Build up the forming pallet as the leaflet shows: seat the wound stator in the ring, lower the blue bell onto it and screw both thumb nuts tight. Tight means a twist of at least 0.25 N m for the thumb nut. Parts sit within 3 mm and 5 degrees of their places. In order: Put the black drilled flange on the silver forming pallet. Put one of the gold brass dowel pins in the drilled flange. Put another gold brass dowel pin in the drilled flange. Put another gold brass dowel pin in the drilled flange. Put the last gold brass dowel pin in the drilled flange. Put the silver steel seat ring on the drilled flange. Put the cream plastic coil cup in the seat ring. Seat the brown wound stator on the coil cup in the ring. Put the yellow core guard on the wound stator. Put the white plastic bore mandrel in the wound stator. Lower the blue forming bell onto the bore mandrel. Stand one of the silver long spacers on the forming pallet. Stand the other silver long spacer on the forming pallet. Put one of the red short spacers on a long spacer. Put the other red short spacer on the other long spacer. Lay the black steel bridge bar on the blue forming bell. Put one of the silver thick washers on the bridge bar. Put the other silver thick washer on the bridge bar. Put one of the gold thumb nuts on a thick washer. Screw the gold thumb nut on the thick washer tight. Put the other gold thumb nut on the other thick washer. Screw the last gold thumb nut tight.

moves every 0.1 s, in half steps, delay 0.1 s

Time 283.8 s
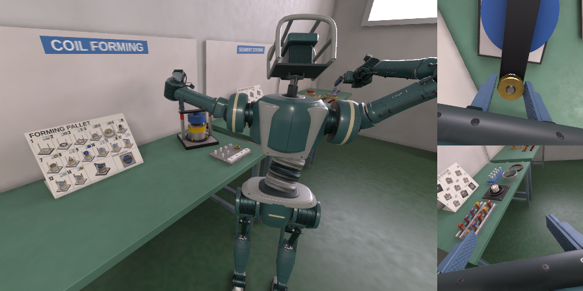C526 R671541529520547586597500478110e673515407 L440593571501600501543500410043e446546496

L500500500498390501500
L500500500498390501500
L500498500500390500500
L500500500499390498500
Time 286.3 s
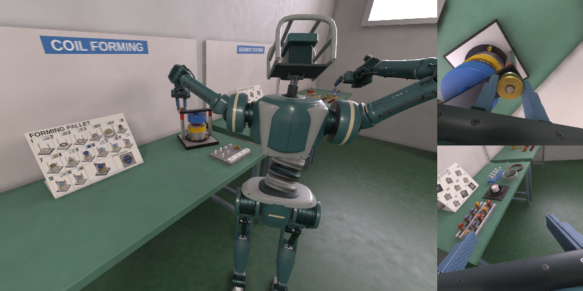C526 R671541529520547586597500478110e673515407 L440593571501600499405501532035e453530498

hold
hold
L500500500500526500500
L500500500500568500500e488520497
L499500498500598500500
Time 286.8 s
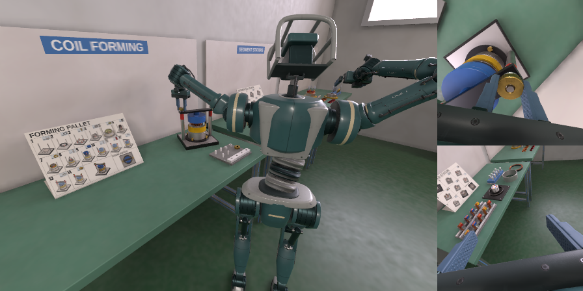C526 R671541529520547586597500478110e673515407 L440593571501600499408501539035e453530498

L497500500502608499500
L497500500503610500500
L497500500503610500500
L497500502501610502500
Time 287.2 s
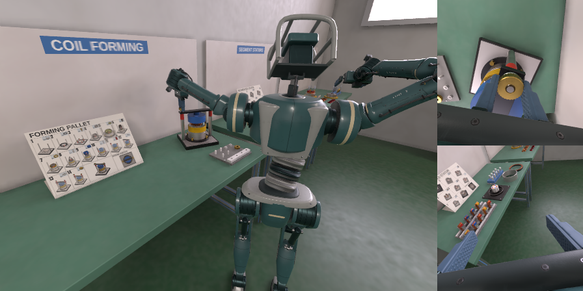C526 R671541529520547586597500478110e673515407 L440593571500600498459502591035e450535497

L497500502503610500500
L497500502503612500500
L495500504504612502500
L495500504506610501500
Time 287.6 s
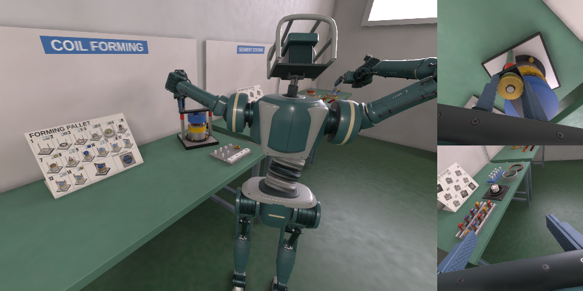C526 R671541529520547586597500478110e673515407 L440593570500600498538502593035e449538497

L496500505504610499500
L496500505504610499500e490524497
L496500505504610499500
L499500506504610499500
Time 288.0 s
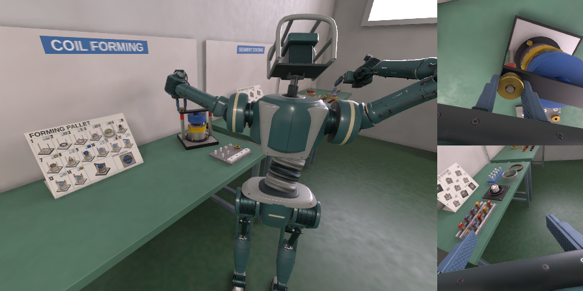C526 R671541529520547586597500478110e673515407 L440593570499600499593501537035e447542496

L499500506504610499500
L499500506503612498500
L499500506503612498500
L501500504503610498500
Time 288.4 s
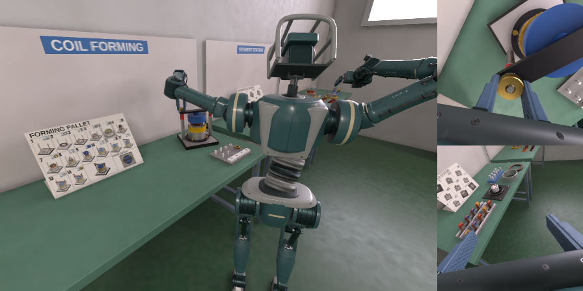C526 R671541529520547586597500478110e673515407 L440593570499600500591501458035e446544496

L501500504503610498500
L502500503503610498500
L502500503503612498500
L502500503503612498500
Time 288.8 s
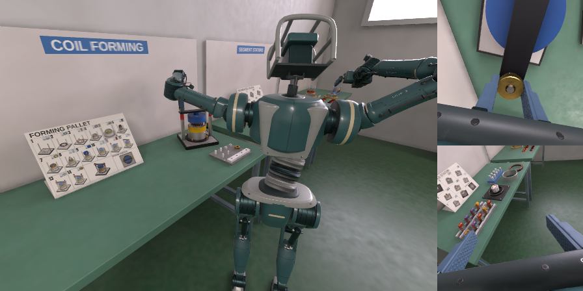C526 R671541529520547586597500478110e673515407 L440593571500600500533500406035e446546496

L504500502504610499500e497512502
L504500502503610500500
L503500500504612499500
L503500500503612498500
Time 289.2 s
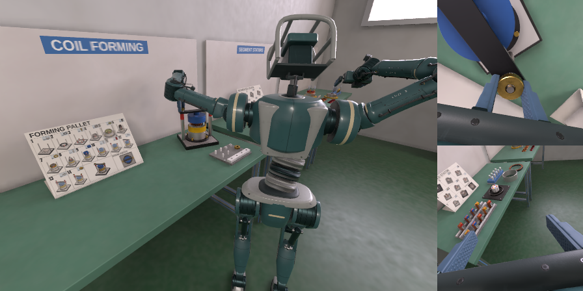C526 R671541529520547586597500478110e673515407 L440593571501600499455500411035e446547497

L503500500503612498500
L502500499502586499500
L502500499502544499500
hold
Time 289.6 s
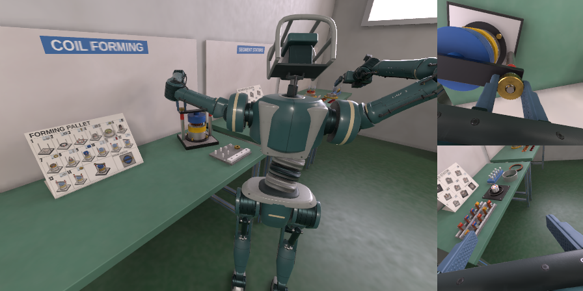C526 R671541529520547586597500478110e673515407 L440593571501600499406500466035e446547497

hold
L502500499502498499510
L502500499502498499508
hold
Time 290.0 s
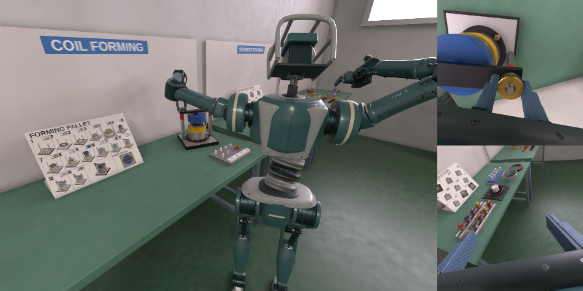C526 R671541529520547586597500478110e673515407 L440593571501600499404500471040e446547497

hold
L500500500500492500500
L500500500499458498500e498508501
L500500500499418498500
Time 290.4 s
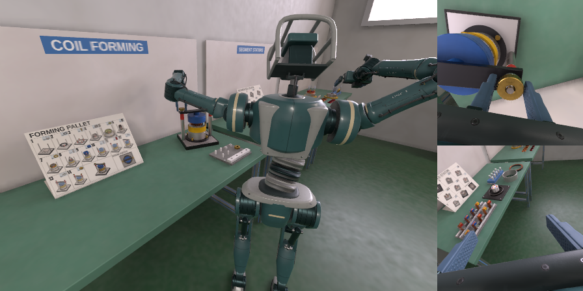C526 R671541529520547586597500478110e673515407 L440593571501600499405501468043e446547497

L500502500499398498500
L500500500500396500500
L500500500497394500500
L500500500497394500500
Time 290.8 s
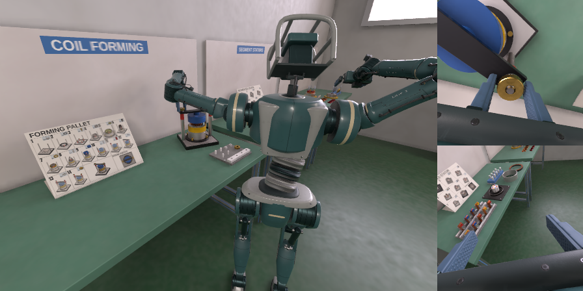C526 R671541529520547586597500478110e673515407 L440593571502600500445501417043e445548496

L500500500500394500500
L500498503500394500500
L498500501499394498500
L500500500497394500500
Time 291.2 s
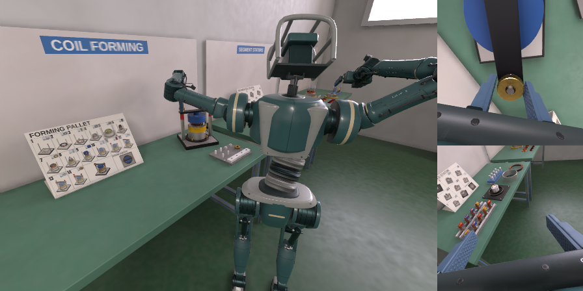C526 R671541529520547586597500478110e673515407 L440593571501600501519501402043e445547496

L500500500499394498500e500498497
L500500500500396500500
L500500500498396501500
L500498500497394500500
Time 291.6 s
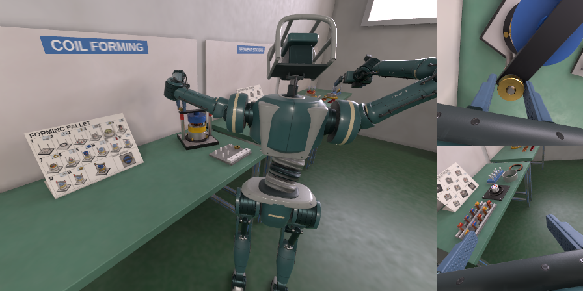C526 R671541529520547586597500478110e673515407 L440593571500600501582500443043e446546496

L500500500499394498500e503492500
L500500500500394500500
L500500500500394500500
L500498500497394500500
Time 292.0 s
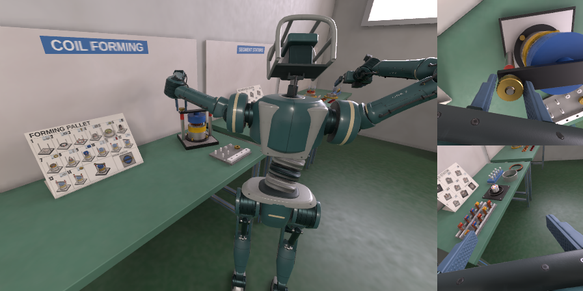C526 R671541529520547586597500478110e673515407 L440593571500600501599500516043e447543496

L500500500499394498500e504490505
L500500500498394501500
L500502500500394500500
L500500500499394498500
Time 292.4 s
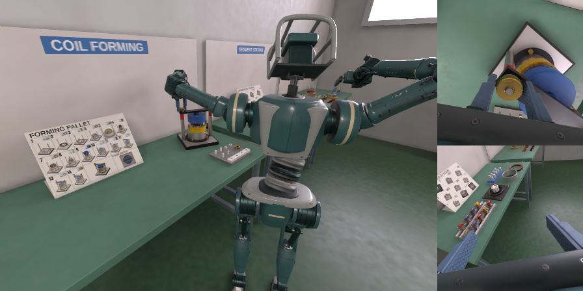C526 R671541529520547586597500478110e673515407 L440593571499600500559501581043e448540496

L500500500499394498500
L500498500497394500500
L502500499497396500500e507488502
L500500500500402500500
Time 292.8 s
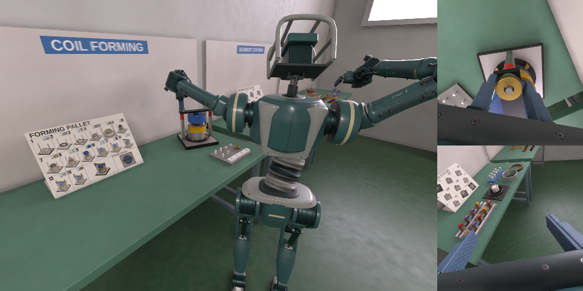C526 R671541529520547586597500478110e673515407 L440593571500600499486501599043e450536497

L500500500500438500500
L500498500500476500500
L500500500
L500500500500500500479
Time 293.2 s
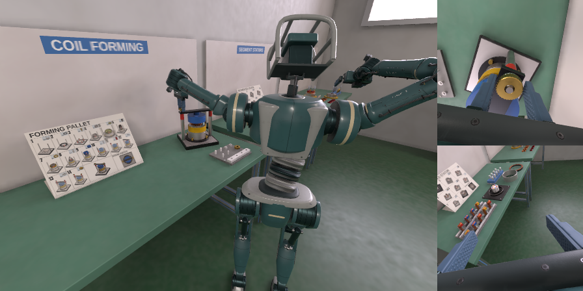C526 R671541529520547586597500478110e673515407 L440593571500600499442501582043e450535497

hold
L500500500
hold
L498500501500508500500
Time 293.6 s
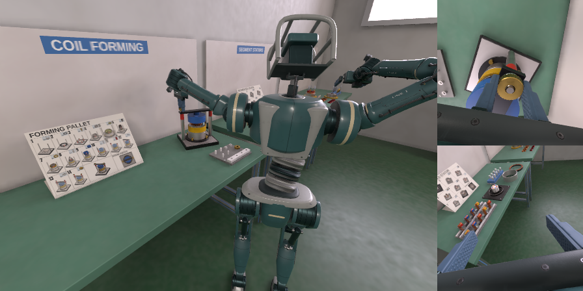C526 R671541529520547586597500478110e673515407 L440593571500600498442501582035e450535497

L498500501500544500500
L498500501501582502500
L498500501503602500500
L498500501503606500500
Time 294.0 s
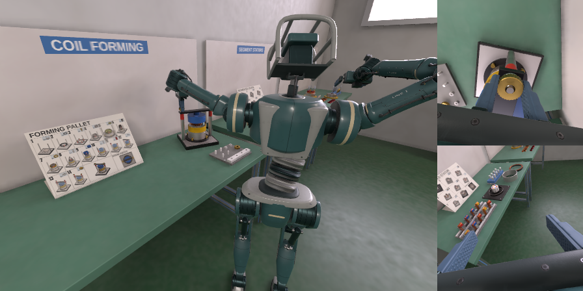C526 R671541529520547586597500478110e673515407 L440593571500600498469502595035e450536497

L498500501503606500500
L498500504503606500500
L498500504503606500500
L498500504504606499500
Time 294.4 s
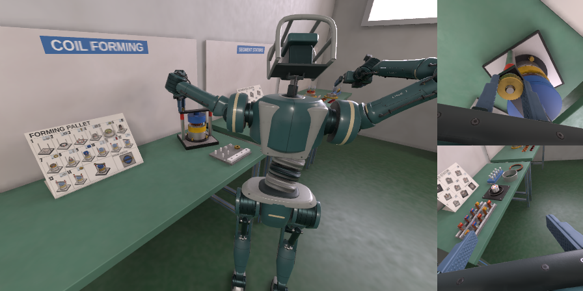C526 R671541529520547586597500478110e673515407 L440593570499600498544502590035e448539497

L498500504504606499500
L498500504504606499500e491522495
L498500504504606499500
L500500503504606499500
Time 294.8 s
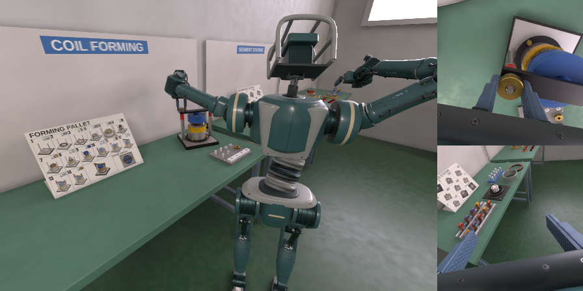C526 R671541529520547586597500478110e673515407 L440593570499600499594502533035e447542496

L500500503503606498500
L500502503503606498500
L500502503503606498500
L500502503503606498500
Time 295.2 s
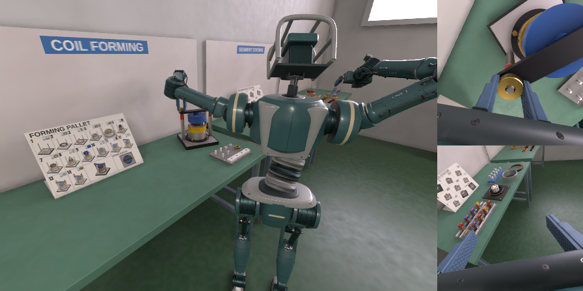C526 R671541529520547586597500478110e673515407 L440593570499600500591501458035e446545496

L500502503502606499500
L500502503502606499500
L501502502502604499500
L501502502502606499500e497514500
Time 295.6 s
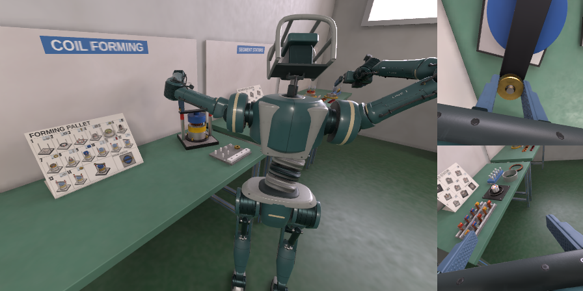C526 R671541529520547586597500478110e673515407 L440593571501600500536500407035e446546496

L501502502503606498500
L501502502503606498500
L501502502504606499500
L501502502504606499500
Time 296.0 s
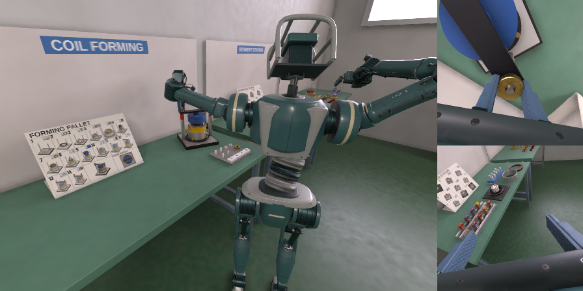C526 R671541529520547586597500478110e673515407 L440593571501600499461500408035e446547497

L501502502504606499500
L501502502503598498500
L500502500503564498500
hold
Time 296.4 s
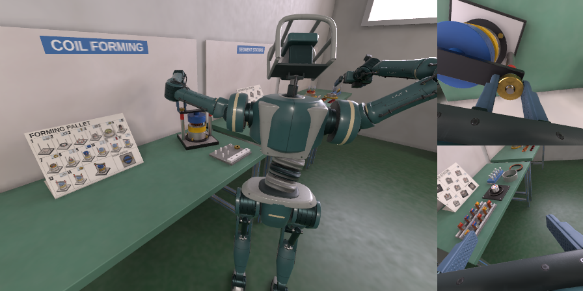C526 R671541529520547586597500478110e673515407 L440593571501600498408500460035e446547497

hold
hold
L500500500500500497510
L500500500500500497508
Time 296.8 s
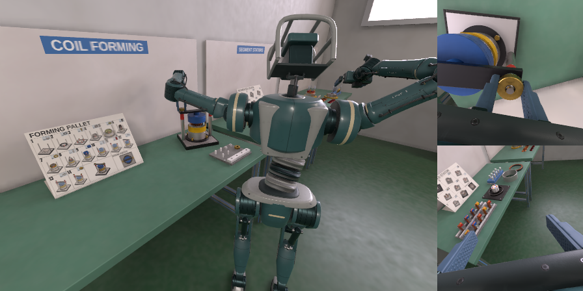C526 R671541529520547586597500478110e673515407 L440593571501600499405500470035e446548497

L500500500502500499500
hold
L501500502500476500500
L501500502499436498500
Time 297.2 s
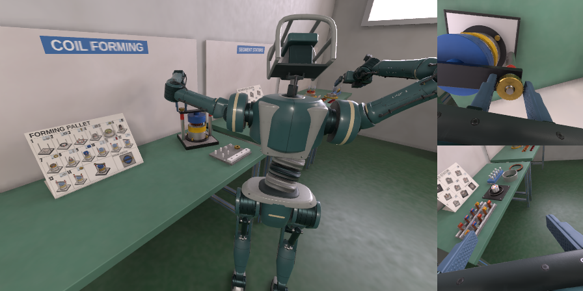C526 R671541529520547586597500478110e673515407 L440593571501600499405501469043e445548497

L500500500499406498500e499504498
L500500500500396500500
L500500500498394501500
L500500500497394500500
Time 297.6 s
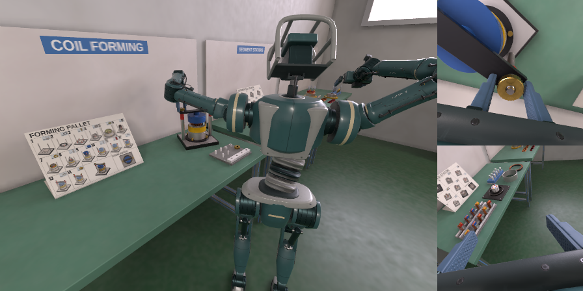C526 R671541529520547586597500478110e673515407 L440593571501600500445501417043e445548496

L500500500499394498500
L498500501500394500500e498502497
L500500500500394500500
L500500500499394498500
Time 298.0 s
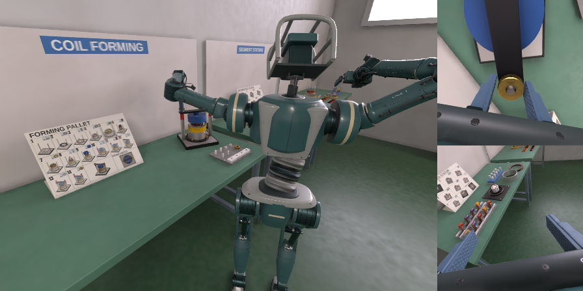C526 R671541529520547586597500478110e673515407 L440593571501600501519501402043e445547496

L500500500499394498500
L498500501497394500500
L500500500498394501500
L500500500500396500500e500496497
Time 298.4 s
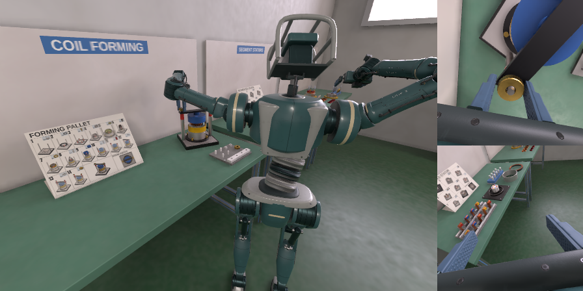C526 R671541529520547586597500478110e673515407 L440594571500600501582500443043e446545496

L500498500500396500500
L500500500499394498500
L500500500499394498500
L500500500499394498500e502494503
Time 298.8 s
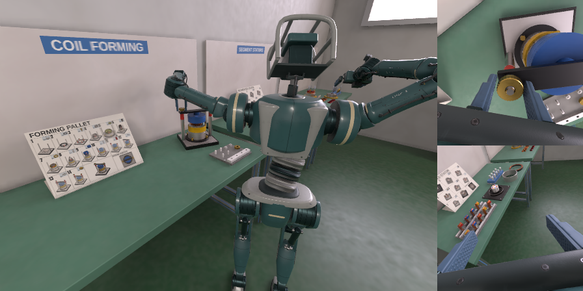C526 R671541529520547586597500478110e673515407 L440593571500600501599500517043e446543496

L500500500497394500500
L500500500497394500500
L500500500498394501500
L500500500500394500500
